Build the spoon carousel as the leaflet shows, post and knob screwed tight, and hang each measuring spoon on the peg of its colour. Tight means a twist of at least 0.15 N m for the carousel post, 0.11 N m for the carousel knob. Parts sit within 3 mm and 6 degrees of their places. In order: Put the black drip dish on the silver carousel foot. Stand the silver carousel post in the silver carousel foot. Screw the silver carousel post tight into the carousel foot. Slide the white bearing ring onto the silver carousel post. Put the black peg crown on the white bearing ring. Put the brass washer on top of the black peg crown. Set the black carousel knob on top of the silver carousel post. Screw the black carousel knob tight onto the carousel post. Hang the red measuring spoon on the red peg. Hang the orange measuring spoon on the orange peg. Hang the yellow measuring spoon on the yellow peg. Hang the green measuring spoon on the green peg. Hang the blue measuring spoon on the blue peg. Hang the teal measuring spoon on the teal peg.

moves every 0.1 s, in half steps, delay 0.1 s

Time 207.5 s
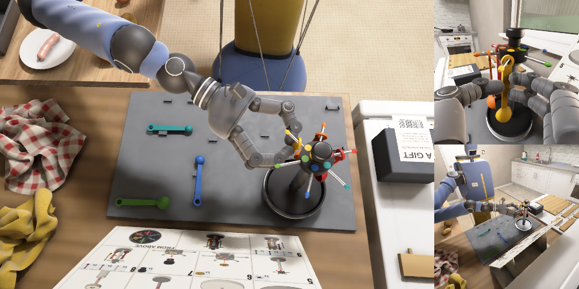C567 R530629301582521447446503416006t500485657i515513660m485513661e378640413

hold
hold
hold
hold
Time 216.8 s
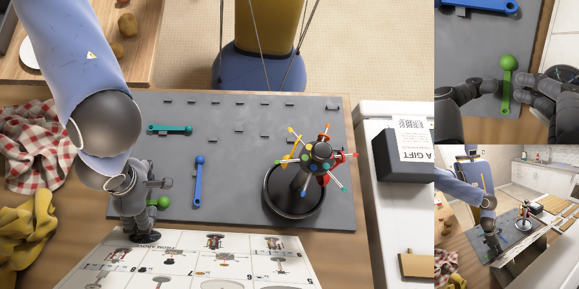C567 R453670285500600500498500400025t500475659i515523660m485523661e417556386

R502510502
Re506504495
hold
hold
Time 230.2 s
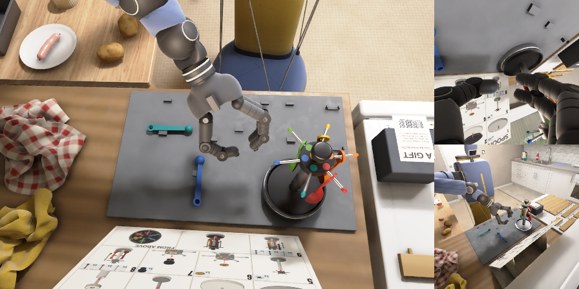C567 R509647307545571445589467530026t500475658i515523660m485523660e382562412

R457514473547520541500e629416431
R450518469545520543500e639434428
R444522466545520541500
R440524465543518539500e640490420
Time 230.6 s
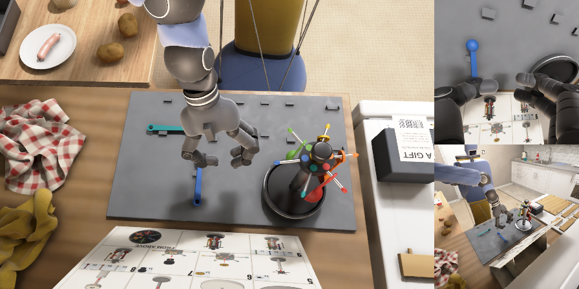C567 R497653302515594470599486507026t500475658i515523660m485523660e406545399

R444528468538514534500
R451532473531510527500e616512438
R470520483520506516500e584504462
R491504493
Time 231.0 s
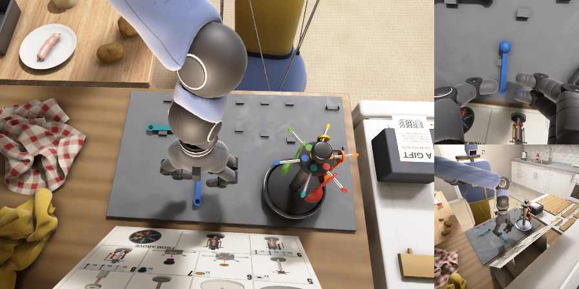C567 R483660296492600498600508495026t500475658i515523660m485523660e430544385

R500496500
hold
hold
hold
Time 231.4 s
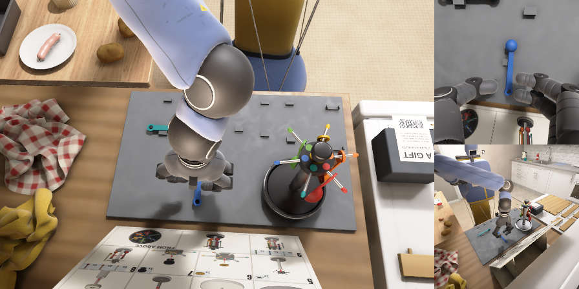C567 R481661295489599502599511495026t500475658i515523660m485523660e435544383

hold
hold
hold
hold
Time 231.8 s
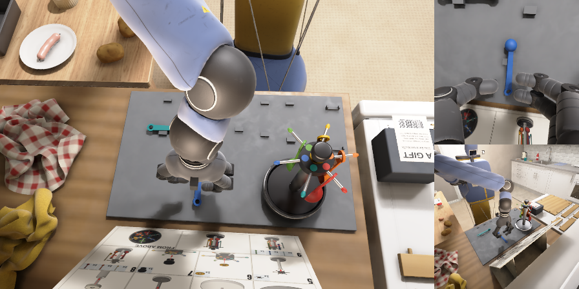C567 R482661295489599502599512495026t500475658i515523660m485523660e436544383

hold
hold
hold
hold
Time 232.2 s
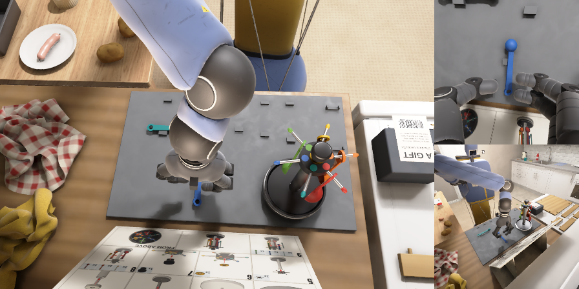C567 R482661295489599502599511495026t500475658i515523660m485523660e436544383

hold
hold
hold
hold
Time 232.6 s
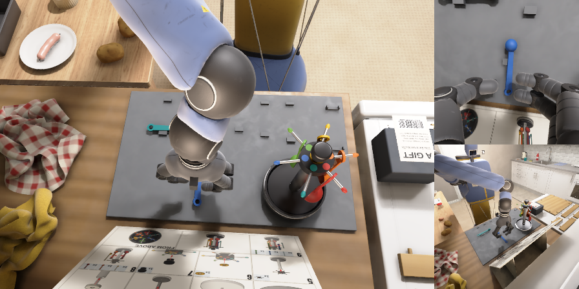C567 R482661295489599502599511495026t500475658i515523660m485523660e436544383

hold
hold
R503518508
R503540512498498502500
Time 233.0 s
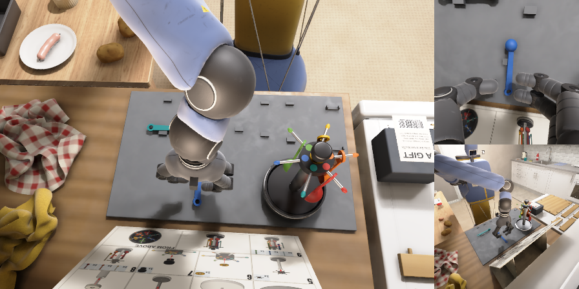C567 R482661295489599502599511495026t500475658i515523660m485523660e436544383

R501544508
R503536506
R502524504
R502514502
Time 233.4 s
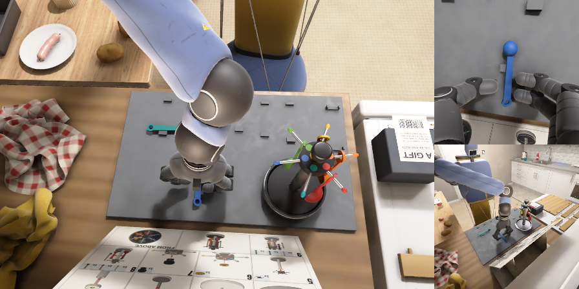C567 R482670296488599501599512496026t500475658i515523660m485523660e434548381

R502506502
hold
hold
hold
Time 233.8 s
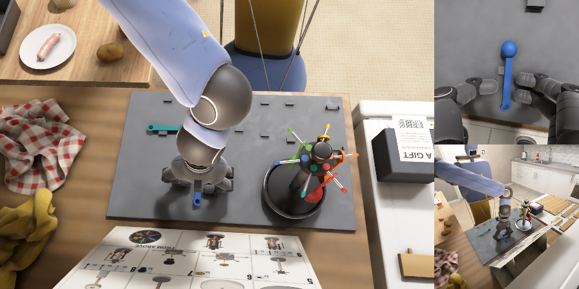C567 R482672296488599501599512496026t500475658i515523660m485523660e433550381

hold
hold
hold
hold
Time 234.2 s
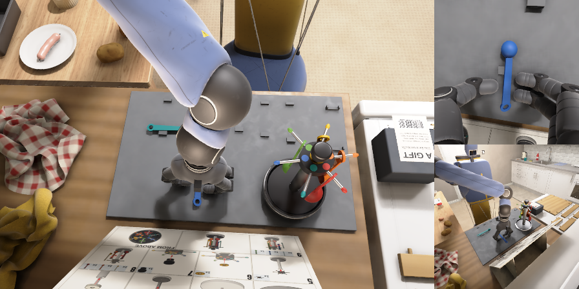C567 R482672296488599501599512496026t500475658i515523660m485523660e433550381

hold
hold
Ri500499500
hold
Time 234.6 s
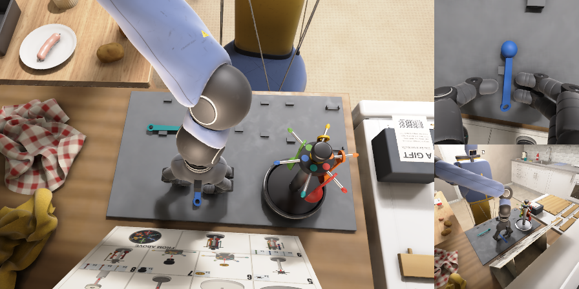C567 R482672296488599501599512496026t500475658i515523660m485523660e433550381

hold
R502500502t500503500i500497500m500497500
R502500502500502500500t500505500i500495500m500495500
hold
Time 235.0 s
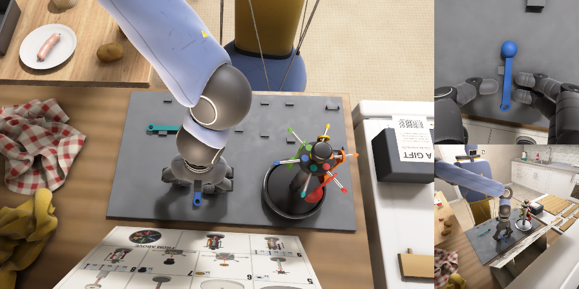C567 R482672296488599501599512496024t500476658i515522660m485523660e433550381

Rt500504500i500495500m500495500
Rt500503500i500495500m500496500
Rt500503500i500495500m500496500
Rt500503500i500495500m500496500
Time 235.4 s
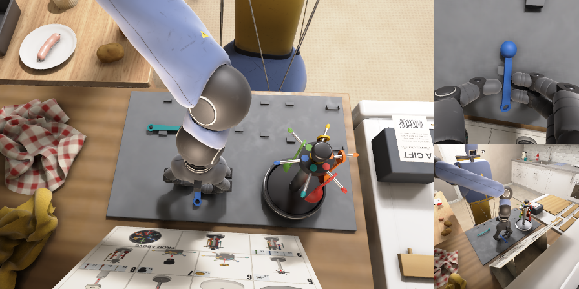C567 R482672296488599501599512495013t500481659i515516660m485517660e433550381

Rt500504500i500499500m500496500
Rt500499500i500501500m500499501
Rt500501499i500499499m500500499
Rt500502498i500497499m500498499
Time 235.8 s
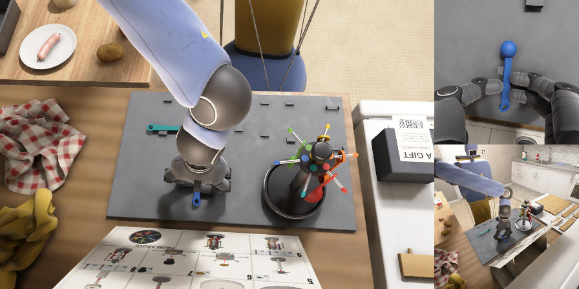C567 R482672296488599501599512495009t500483659i515515660m485515660e433550381

hold
hold
R502496502i500497499
R504482502
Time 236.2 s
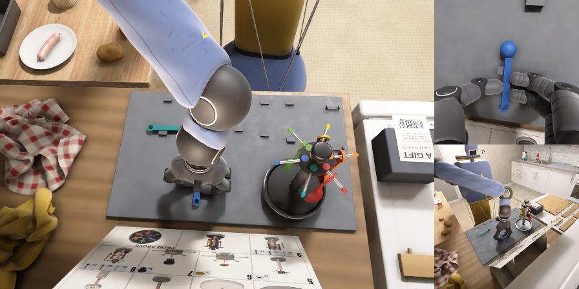C567 R482672296488599501599512495009t500483658i515514660m485514660e433550381

R506466501498494500500t500503499m500498499e505482507
R512458501487484495500m500498499e476472523
R516456500475472491500t500503499i500497499m500497499
R516456500466462484500
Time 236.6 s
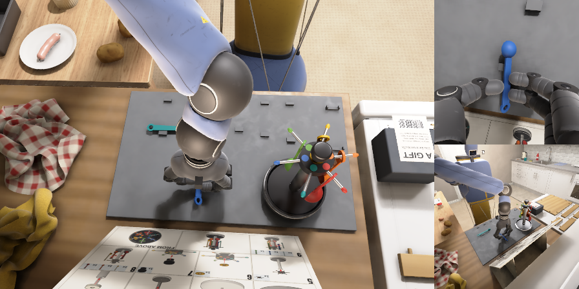C567 R483667296489599497599511500006t500484658i515513660m485514660e431546384

R520456500463456480500t500503499i500496498m500496498
R522456499463454476500i500495498
R524458499463452474500m500496498e381524568
R522460499465452472500e383540568
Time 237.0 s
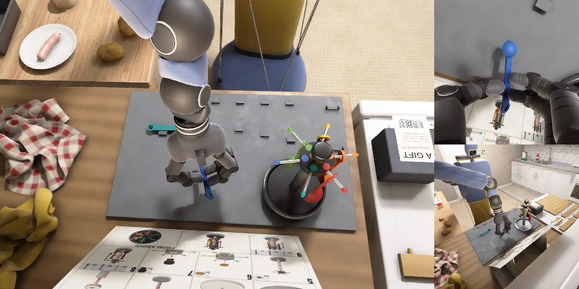C567 R488657295511594467594501534005t500485657i515512660m485513660e404544401

R522462499468452469500e386560563
R522466499470450465500e394576556
R524468499472450463500e405586549
R524468497473452461500e424590537
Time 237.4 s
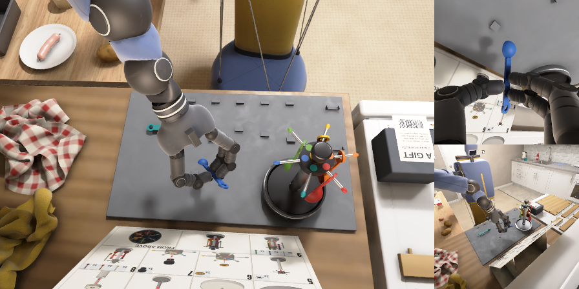C567 R493650294540581457578494563004t500485657i515512661m485513660e388552410

R524470497475452461500
R526470495477452458500
R528472495479452456500
R529474493481452454500
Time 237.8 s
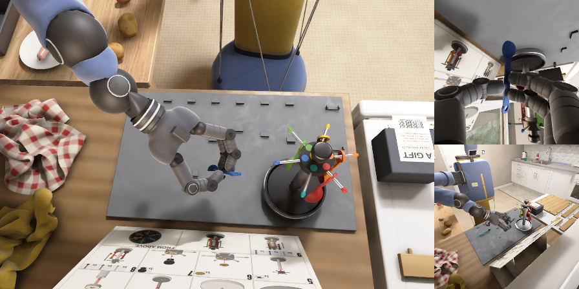C567 R500642294574558465548491587004t500486657i515512660m485513660e376570415

R531474492482454452500
R535474492484458449500e524618449
R537474492484460451500t500501501i500496497m500496497e540614441
R539478491487466457500
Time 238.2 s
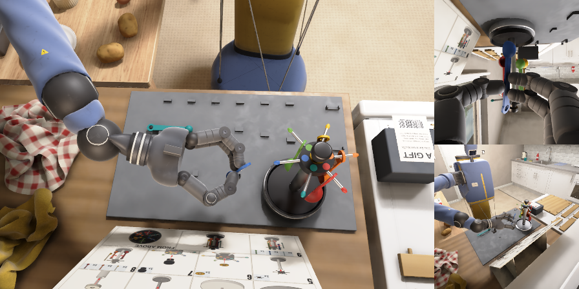C567 R507635292596525489513493599004t500486657i515512660m485513660e377590408

R538482494490474465500
R524488497496486478500
R510494501499496490500
hold
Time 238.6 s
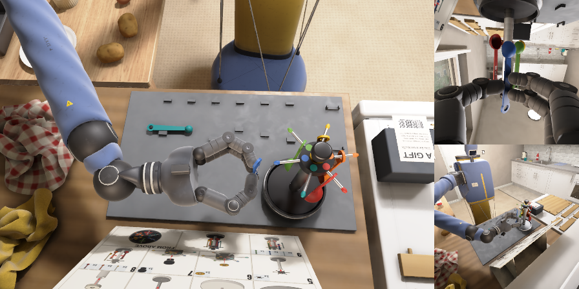C567 R514631291600502508492500600005t500485658i515512660m485513660e385608399

hold
R502500500500500498500
hold
R504498500500496500500
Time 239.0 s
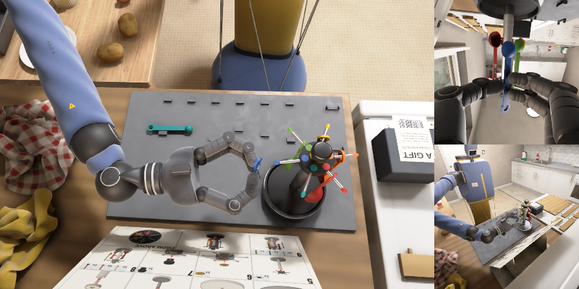C567 R514631291600500508492500600005t500485658i515512660m485513660e386610398

R506496499498486504500
R508496499499478506500
R510496499499476506500
R510498499499476506500
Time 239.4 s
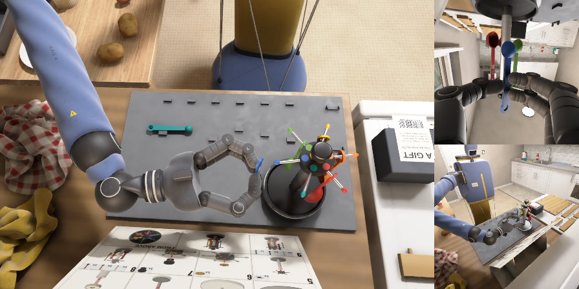C567 R515631291599502517483500599005t500485658i515512660m485513660e391609394

R510496499498474504500
R512496499500474500500
R516496498500474498500
R518498500500478498500i500495496m500495497
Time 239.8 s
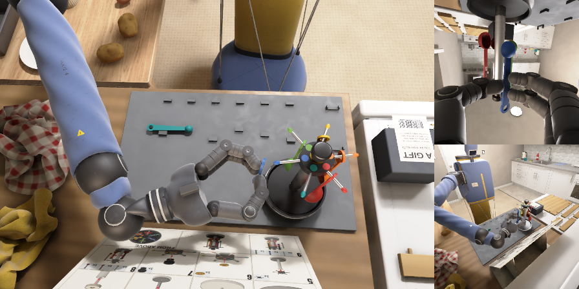C567 R516631290594505535465500594005t500485658i515512660m485513660e402609385

R525498503502488500500
R529496505502494500500
R531496507
R533498506498502500500
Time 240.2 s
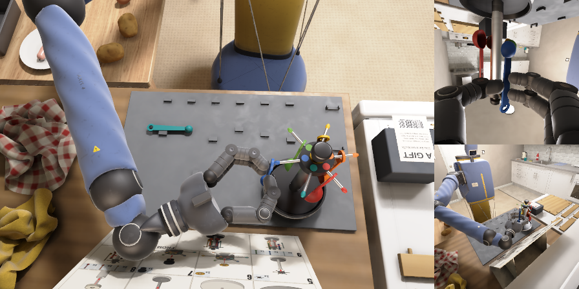C567 R520631291589504545455500589006t500484658i515512660m485513660e410611380

R529498509498510500500
R522496516500520500500
R511498525500532500500
R507500529500540502500
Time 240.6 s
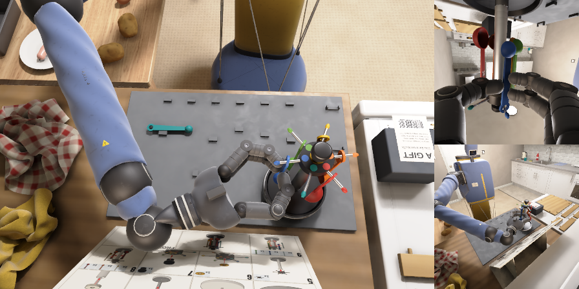C567 R526631292592504539461500592006t500484658i515512660m485513660e407610382

R505498528500544502500
R509498525500542500500
R511500525500542500500e434490558
R515500524500542502500
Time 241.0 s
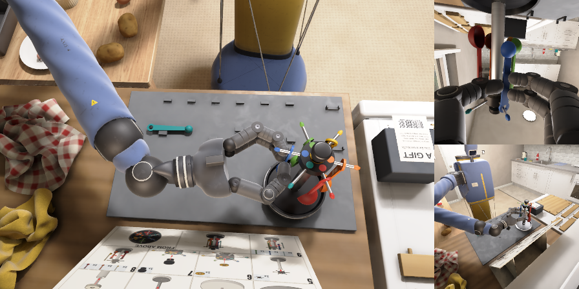C567 R528631297599504510490500600006t500484659i515512660m485512660e389606395

R517498522500542502500
R516500520500538500500
R514500515500528500500
R509500509500518500500
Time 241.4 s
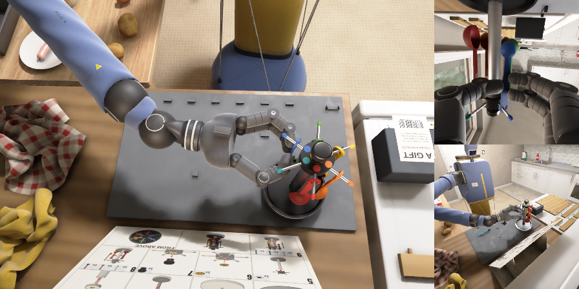C567 R531631301598504480520500598006t500484659i515512660m485512660e378604406

hold
hold
hold
hold
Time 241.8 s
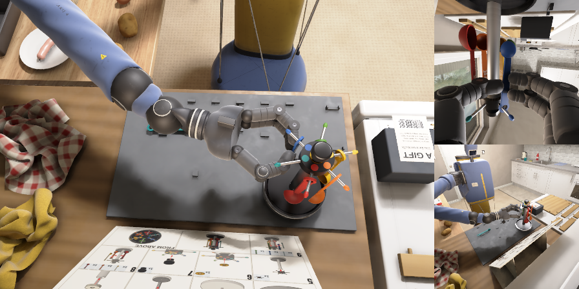C567 R532631301596504472528500596006t500484659i515512660m485512660e377605408

hold
hold
hold
hold
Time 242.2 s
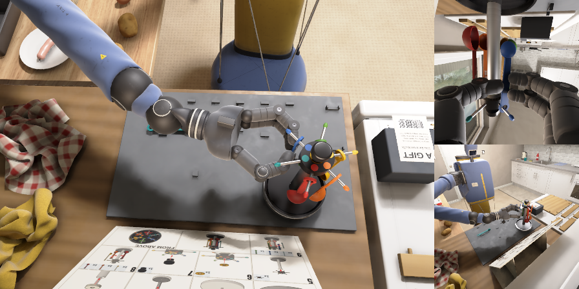C567 R532631301596504472528500596006t500484659i515512660m485512660e376605408

hold
hold
hold
hold
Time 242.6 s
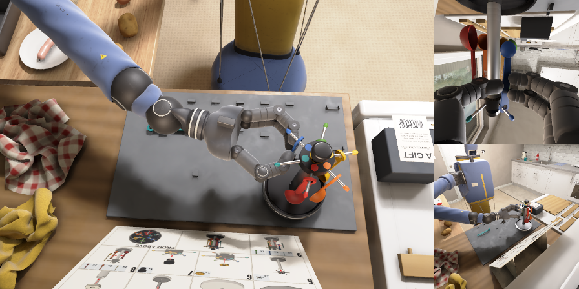C567 R532631301596504472528500596006t500484659i515512660m485512660e377605408

hold
hold
hold
hold
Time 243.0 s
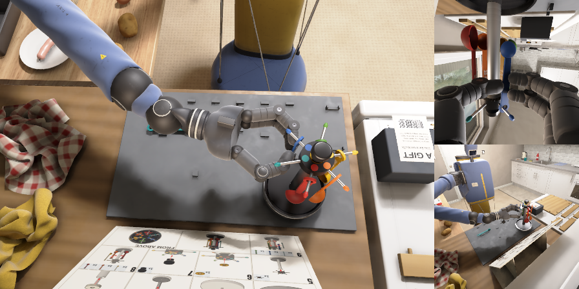C567 R532631301596504472528500596006t500484659i515512660m485512660e377605408

hold
hold
hold
hold
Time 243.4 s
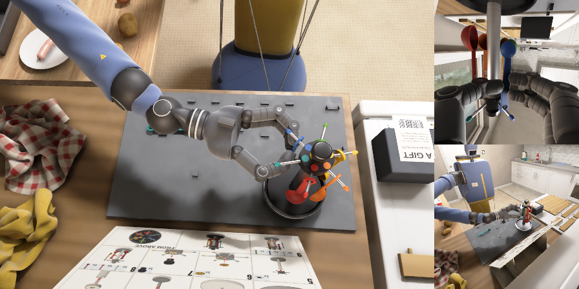C567 R532631301596504472528500596006t500484659i515512660m485512660e377605408

hold
hold
hold
hold
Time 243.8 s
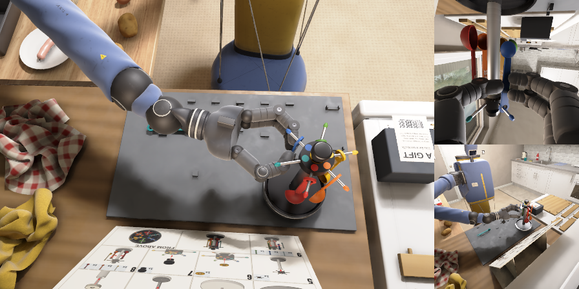C567 R532631301596504472528500596006t500484659i515512660m485512660e377605408

hold
hold
hold
hold
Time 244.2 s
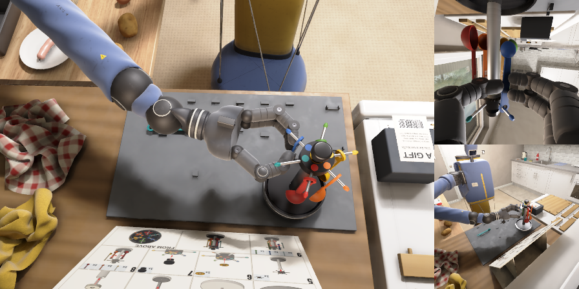C567 R532631301596504472528500596006t500484659i515512660m485512660e377605408

hold
R502498502502500500500t500503499i500497498m500497498
Rt500501500i500499500m500499500
Rt500499500i500501500m500501500
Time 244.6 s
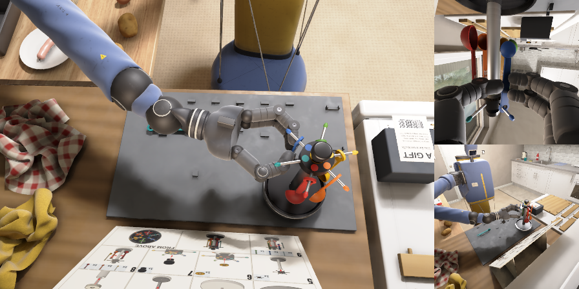C567 R532631301596504472528499596006t500484659i515512660m485512660e377605408

Rt500497500i500503500m500503500
Rt500496500i500504500m500504500
Rt500494500i500507500m500506500
Rt500494500i500508500m500508500
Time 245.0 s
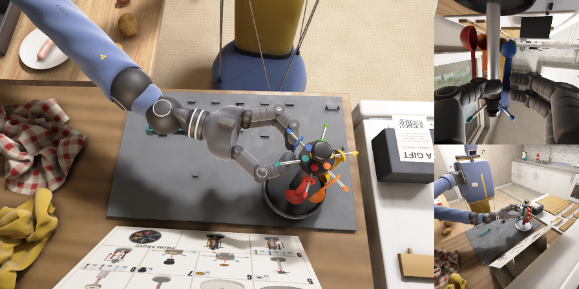C567 R532631301596504472528499596011t500481659i515514660m485515660e376605408

Ri500507500
hold
R501496506
R490496521
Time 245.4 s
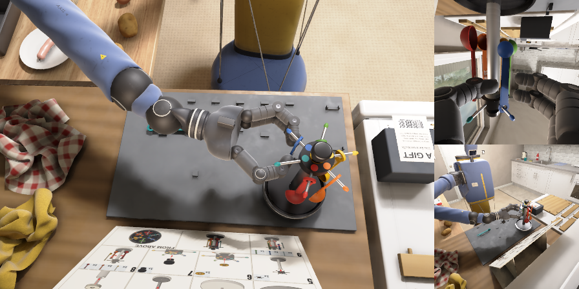C567 R532631301596504472528499596024t500476659i515522660m485522660e376605408

R478498537498500502500
R471500544499504510500e468474538
R470500540500508520500e467458542
R472502533502516536500e469456544
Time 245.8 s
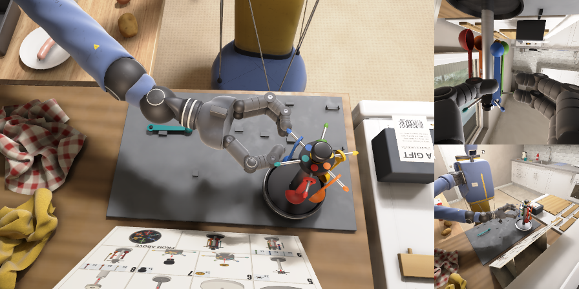C567 R527632308595507470530500595025t500475659i515523660m485523660e371602414

R469508528502522550500e473448541
R465512528501524558500e485430530
R463508526501526560500e506400513
R461514525499526563500e522386500
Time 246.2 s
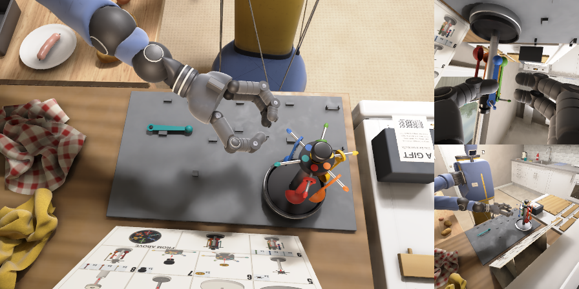C567 R519635315579540455544514589025t500475659i515523660m485523660e367585423

R457518525499526564500e537380488
R447522526502522566500e554378478
R439526529506516568500e565380472
R427532530514506567500e571390472
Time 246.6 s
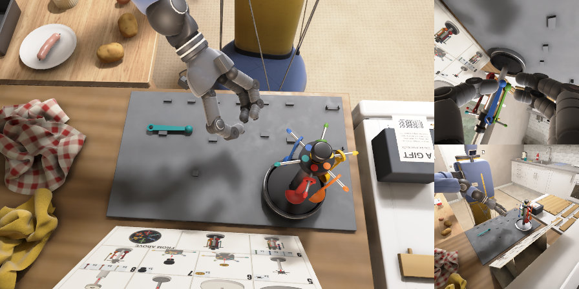C567 R508640319549566444548533581025t500475659i515523660m485523660e373566421

R417536530523498564500e571404472
R411538528536490554500e562428475
R408538527549484545500e553450474
R410536524556480534500e552470466
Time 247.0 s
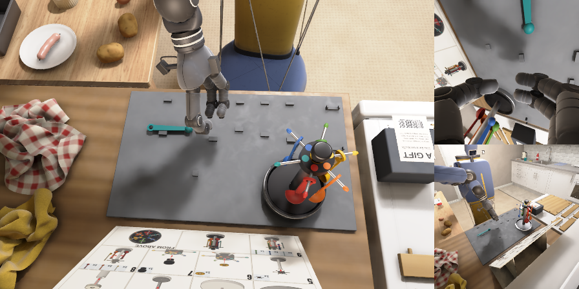C567 R489650326516589456530538588025t500475659i515523660m485523660e385547417

R418534521559480525500e558470461
R435534515552484516500e559478457
R455530509542488511500e553492456
R475520507525492507500e536502466
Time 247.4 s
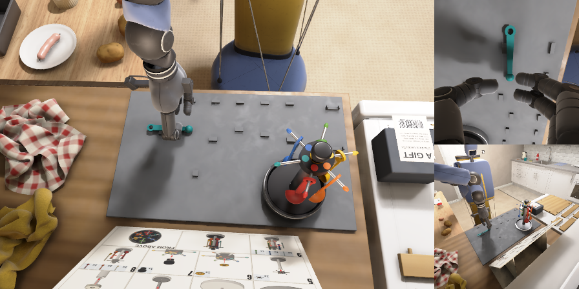C567 R470658332503600496511503599025t500475659i515523660m485523660e395541411

R494506503510498503500e518502482
R502498502
hold
R502500502
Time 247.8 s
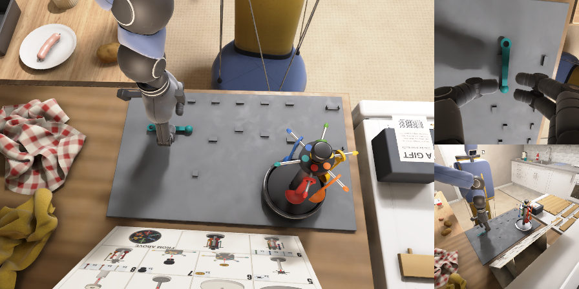C567 R466661333500600507508493599025t500475659i515523660m485523660e399541407

R498518500500498500500
R494538501502496500500
R494544501
R496536500
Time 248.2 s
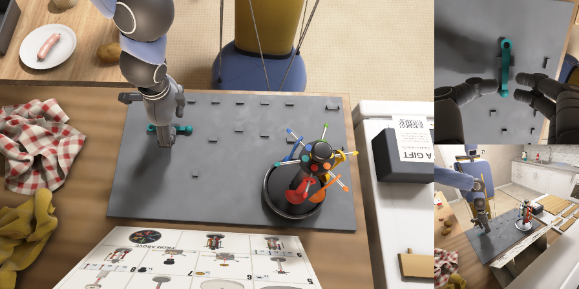C567 R465666333500600508506492599025t500475659i515523660m485523660e399544405

R500526502
R502516502
R502506502
hold
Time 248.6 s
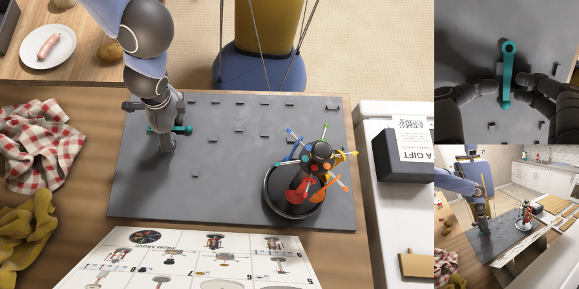C567 R465672333500600509506491599025t500475658i515523660m485523660e398548404

hold
Rt500506500i500495499m500495500
R502500502500502500500
Rt500506500i500495500
Ri500495500m500495500
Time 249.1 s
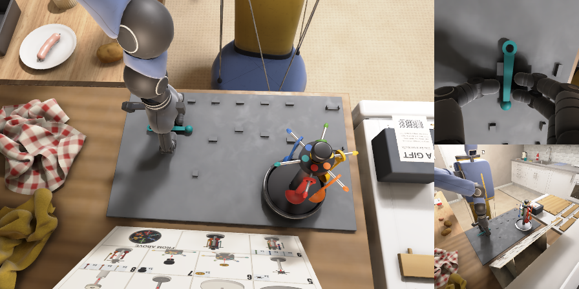C567 R465672333500600508507492599018t500479658i515520660m485520660e398548404

Rt500502500i500495500m500495500
Rt500502500i500495500m500495500
Rt500503500i500495500m500495500
Rt500499500i500500499m500500499
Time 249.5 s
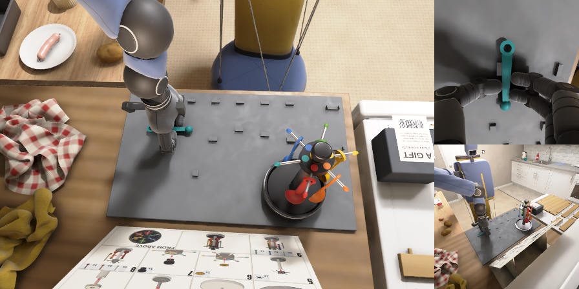C567 R465673333500600508507492599011t500482658i515515660m485515660e397548404

Rt500501499i500499499m500499499
Rt500503498i500498498m500498498
Rt500504498
Rt500504499i500496499m500496499
Rt500504499
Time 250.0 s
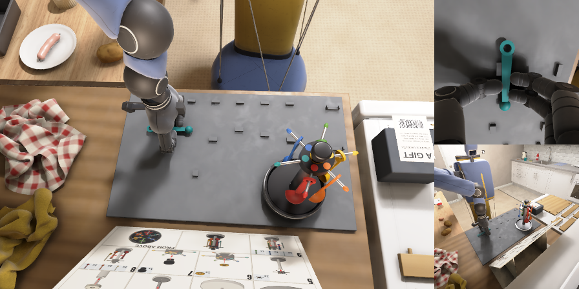C567 R465673333500600508507492599009t500482657i515514659m485514659e397548404

R502496502
R502484502
R502470500498502500500t500504498i500496498
R506466499488514501500e490486517
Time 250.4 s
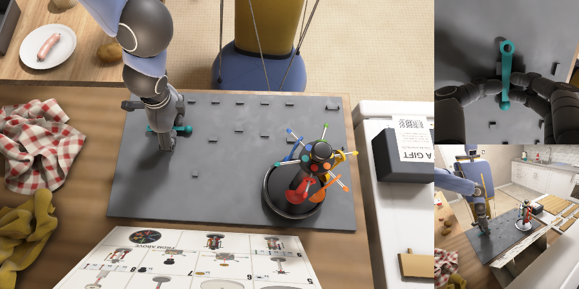C567 R465671333500600508507492599009t500483658i515514660m485514660e398547404

R512470501478530503500
R516476502472542501500
R516480502468550498500
R518482502469552491500
